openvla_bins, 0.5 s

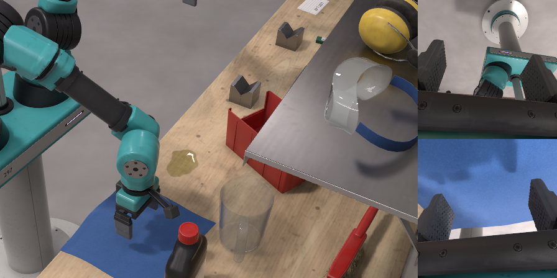R -161 176 1449, -8 74 66, -48 55 -68, 94. L -23 -384 1671, -8 75 66, -50 54 -67, 94. Camera 2061, 8 -75 -66

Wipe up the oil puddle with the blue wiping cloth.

129 133 132 128 128 128 255 128 128 128 128 128 128 255
